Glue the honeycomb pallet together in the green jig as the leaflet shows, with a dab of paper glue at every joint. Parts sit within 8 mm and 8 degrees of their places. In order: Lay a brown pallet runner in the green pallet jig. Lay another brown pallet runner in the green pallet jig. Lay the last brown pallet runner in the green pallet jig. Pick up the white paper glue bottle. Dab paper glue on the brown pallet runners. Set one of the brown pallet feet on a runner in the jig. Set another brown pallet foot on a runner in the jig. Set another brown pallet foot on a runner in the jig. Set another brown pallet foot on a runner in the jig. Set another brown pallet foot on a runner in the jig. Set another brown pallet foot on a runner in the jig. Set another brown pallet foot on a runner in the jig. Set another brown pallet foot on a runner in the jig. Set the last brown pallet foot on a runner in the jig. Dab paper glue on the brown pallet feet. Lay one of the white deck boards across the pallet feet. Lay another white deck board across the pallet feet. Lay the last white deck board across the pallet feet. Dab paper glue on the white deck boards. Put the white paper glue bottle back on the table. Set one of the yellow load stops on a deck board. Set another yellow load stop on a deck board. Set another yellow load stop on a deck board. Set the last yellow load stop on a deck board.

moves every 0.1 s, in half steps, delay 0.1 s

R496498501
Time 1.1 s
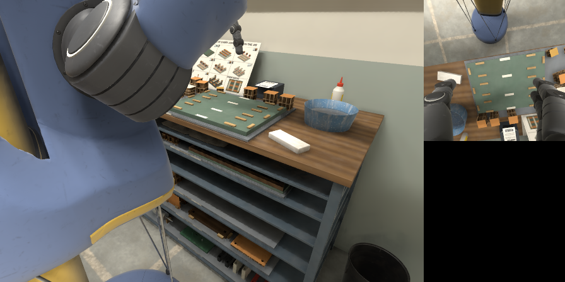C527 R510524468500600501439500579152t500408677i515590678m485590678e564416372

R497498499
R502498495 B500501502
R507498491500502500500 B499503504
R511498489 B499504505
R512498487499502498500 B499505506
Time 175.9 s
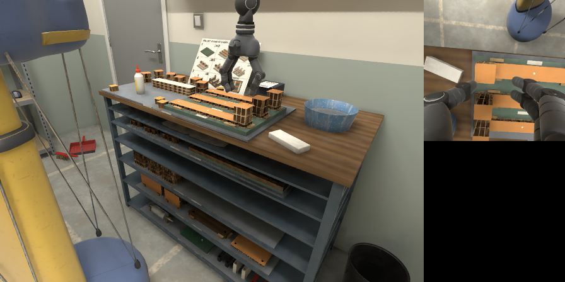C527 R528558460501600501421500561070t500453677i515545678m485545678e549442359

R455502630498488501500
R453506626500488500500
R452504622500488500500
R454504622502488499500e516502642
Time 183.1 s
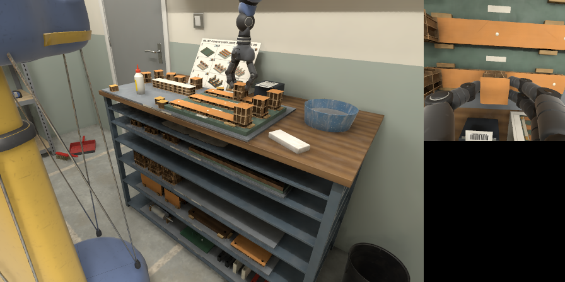C527 R537573524500600500423500564050t500463676i515536678m485536678e560444427

hold
R497498497
hold
Rt500512497i500491498m500491498
Rt500504499i500497499m500497499
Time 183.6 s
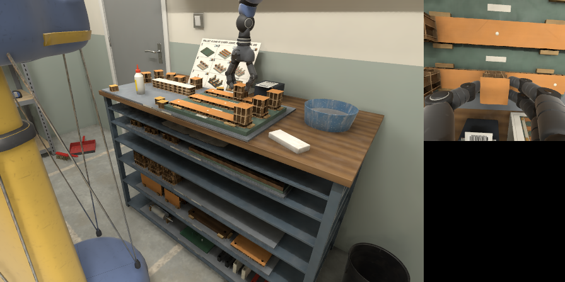C527 R537574524500600500423500564051t500463676i515536678m485536678e560445427

Rt500499500i500501500m500501500
Rt500498500i500502500m500502500
Rt500497500i500503500m500503500
Rt500496500i500504500m500504500
Rt500492500i500507500m500508500
Rm500506500
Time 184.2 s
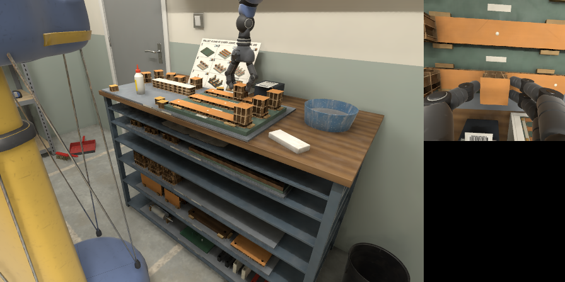C527 R537574524500600500423500564059t500459676i515540678m485540678e560445427

hold
hold
R497492499
R497474499
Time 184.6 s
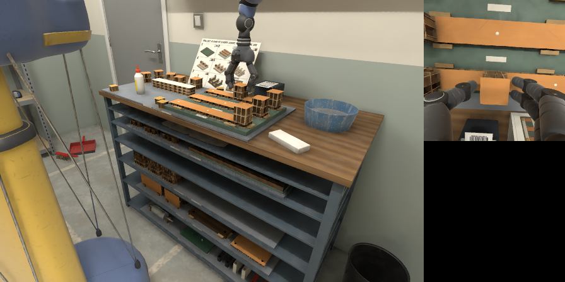C527 R537574524500600500423500564070t500453676i515545678m485545678e560445427

R494452502
R480426519
R461414542
R438436572500502500500e494480578
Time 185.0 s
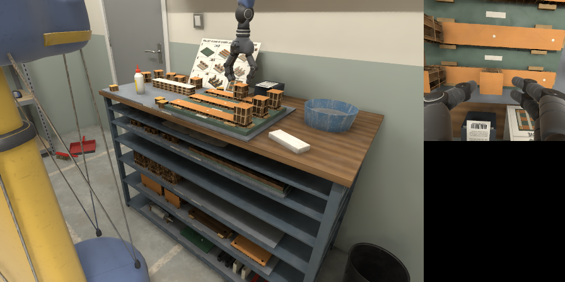C527 R535563526500600501423500564070t500453676i515545678m485545678e560443426

R421468594
R414496603
R414508603
R413510601500502500500
